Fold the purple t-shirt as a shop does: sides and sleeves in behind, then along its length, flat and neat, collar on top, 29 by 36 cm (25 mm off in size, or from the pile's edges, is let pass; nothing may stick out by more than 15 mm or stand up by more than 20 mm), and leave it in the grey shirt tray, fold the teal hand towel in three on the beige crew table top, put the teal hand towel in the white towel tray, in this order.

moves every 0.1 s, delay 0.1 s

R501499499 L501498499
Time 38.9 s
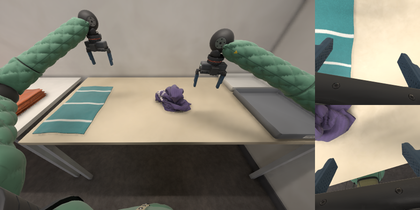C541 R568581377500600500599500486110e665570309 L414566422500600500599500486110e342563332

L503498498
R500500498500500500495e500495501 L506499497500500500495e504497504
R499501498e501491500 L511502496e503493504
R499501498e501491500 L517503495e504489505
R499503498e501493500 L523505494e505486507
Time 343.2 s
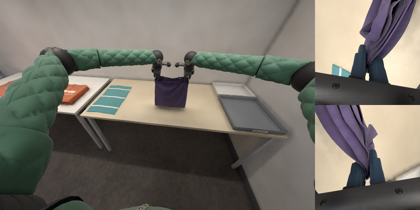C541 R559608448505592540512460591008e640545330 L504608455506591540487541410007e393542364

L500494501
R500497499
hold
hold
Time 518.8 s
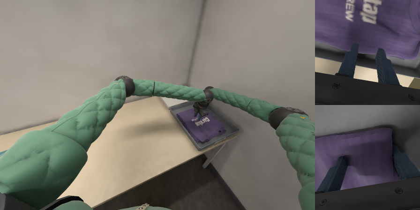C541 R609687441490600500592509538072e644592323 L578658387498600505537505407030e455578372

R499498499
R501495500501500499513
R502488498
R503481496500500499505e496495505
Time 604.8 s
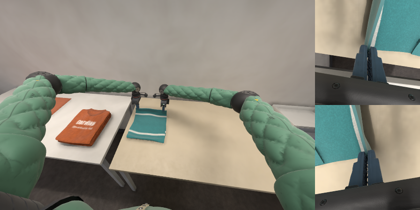C541 R515671422500600496513504599004e610585345 L456671430499600496486496401004e372564354

R498478480503500500500 L498479479503500499500
R498480478503500500500 L497479479503500500500
R498479479504500500500 L498478479503500500500
R498480478504500500500 L498481478503500500500
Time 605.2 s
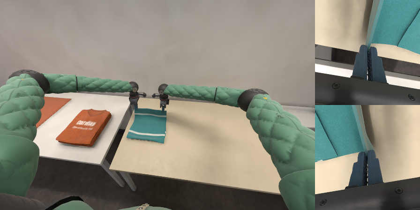C541 R514664414501600501513499599004e616581344 L455664422500600501486501401004e364560349

R498482478503500500500 L498482478504500499500
R499483478503500499500e500500501 L498482478504500499500e490493492
R498485478504500499500e503495500 L498484478504500500500
R498485477504500500500e505493499 L498485478504500500500
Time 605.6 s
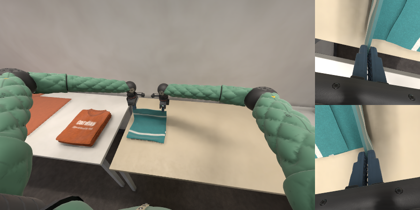C541 R513657406502600506513494599004e621577342 L454657414501600506486506401004e356556343

R499487478504500500500e504494499 L498489477504500500500
R499492479504500499500e502500499 L498492478504500499500
R498497479505500499500e502501499 L498496479504500499500
R498500479505500500500 L498499480505500499500
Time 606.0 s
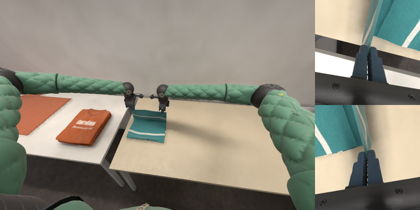C541 R512653398502599512513487598004e625573341 L453653405502599512487513402004e350553338

R498502480505500500500 L498502480506500500500
R498503481506500499500 L498504480506500500500
R498505481506500499500 L498505481506500499500
R498506481506500499500 L497506481506500499500
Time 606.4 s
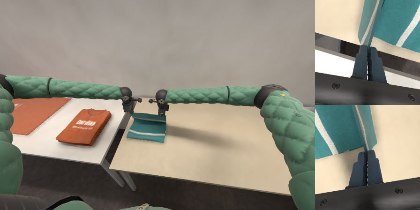C541 R511654390503598521513479597004e627573340 L452654398503598520487521403004e345554333

R499508480506500499500 L498507480506500499500
R499510479506499499500 L498509480506500500500e494507495
R499512480506500499500e499507500 L499512480506500500500e496507496
R499514480506500499500 L499514481506500499500
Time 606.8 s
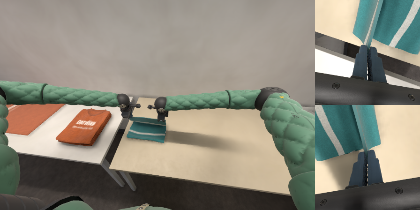C541 R510658383504596529512471595004e628576340 L450658390504596529487529405004e341557329

R498515481506500499500 L498515480506500499500
R498515481506500500500 L497515481506500499500
R498515481506500500500 L498515481507500499500
R499515481507500499500 L498515481507500499500
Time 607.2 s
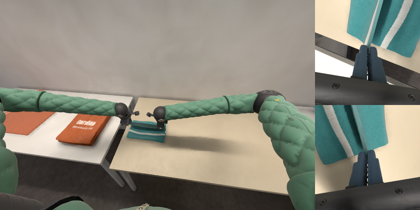C541 R509665375505593537512463592004e627580339 L449665383506593537488537408004e338562325

R498515481507500499500 L498515481507500500500
R498515482507500499500 L498515482506500500500
R499512485505500499500 L499512486505500500500
R500508490504500499500 L499508490504500499500
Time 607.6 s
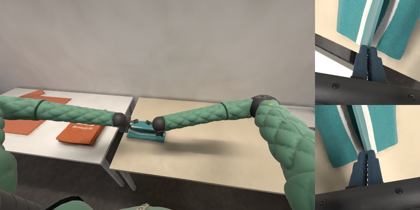C541 R508672368506589546511454588004e626586339 L448671376506589545488546412004e335568322

R500503495 L500503494
L500500497501500500500e504500504
hold
hold
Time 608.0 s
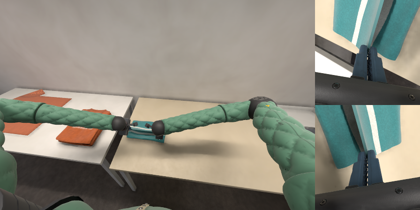C541 R508673367507588548511452587004e625588339 L448673374507588548488548413004e335570321

R501498496501500500500 L501498497501500500500
R500498492502500500500e497501501 L500498494502500500500
R500498488504500500500e496502501 L499498491504500500500
R499498486506500499500e495504502 L499498489506500500500
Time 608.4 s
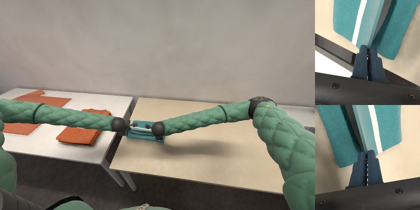C541 R508673365507587549511450586004e624589339 L448673373507587549488550414004e334570320

R500498486506500499500e495506501 L500498487506500499500
R499498487506500499500e494505502 L500498488506500499500
R500500489505500500500 L501499490505500499500
R500502490505500500500 L500502491505500500500
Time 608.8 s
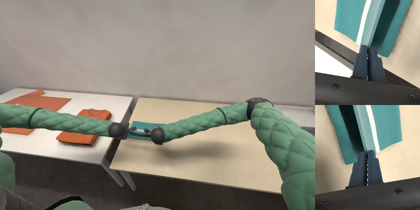C541 R507673360508582556510443582004e623590340 L448673369508582556489557418004e332572317

R501504493505500499500 L500504493505500500500
R500507493505500499500 L500507493505500500500
R500508494505500499500 L500508494505500499500
R500508494505500500500 L500507494505500499500
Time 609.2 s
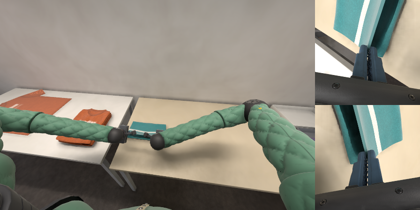C541 R507675357508578562510438578004e621593340 L447675366509578561489562422004e332575316

R500508496504500500500 L500507495505500499500
R501508496504500499500 L500507496504500500500
R501506497504500499500 L500507497504500500500
R501504497503500500500 L501505498
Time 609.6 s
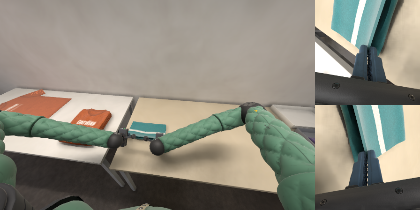C541 R507679356509574566509433574004e619597339 L447679365509574566490567426004e332579315

R501502498
L501499499501500500500
hold
hold
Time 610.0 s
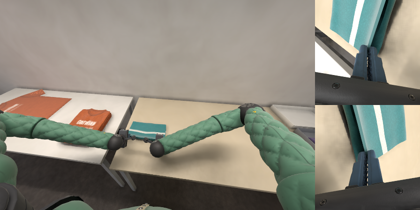C541 R507680356509573568509432573004e619598339 L447680365510573568490568428004e332581315

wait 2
R501500499 L500499498
R501501498500500500504 L500500497500500500504
hold
R500499498501500500508 L500499498500500500508
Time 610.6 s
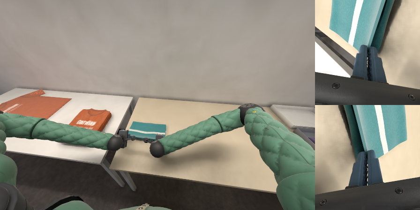C541 R507681355509573567509432573004e619599339 L447681364510573568490568428004e332581315

hold
R501498498500500500506 L501498498500500500506
R501497498e498496502
R501496498500500500504 L501497497500500501504
